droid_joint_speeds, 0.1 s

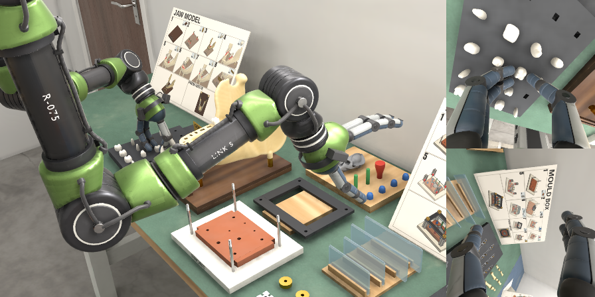R joints 12 -2 115 -3 -91 -5, 586 -334 261, 86 -18 -48, 49 -1 87, 126, tips 0 -75 146, 12 74 147, -12 74 147. L joints 29 11 71 39 -90 78, 492 368 38, 0 0 -100, 33 -94 0, 20, tips 0 19 145, 12 -18 147, -12 -18 147. Torso joints 827. Base. Camera -93 -938 809, 45 74 -49, 82 -57 -10

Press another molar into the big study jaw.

[0.00, 0.00, 0.00, 0.00, 0.00, 0.00, 0.00, 0.000, 0.000, 0.000, 0.000, 0.000, 0.000, 0.000, 0.000, 0.000, 0.00, 0.00, 0.00, 0.00, 0.00, 0.00, 0.91, 0.000, -0.030, -0.030, 0.000, 0.040, -0.040, 0.000, 0.000, 0.000, 0.000, 0.000, 0.000, 0.00]
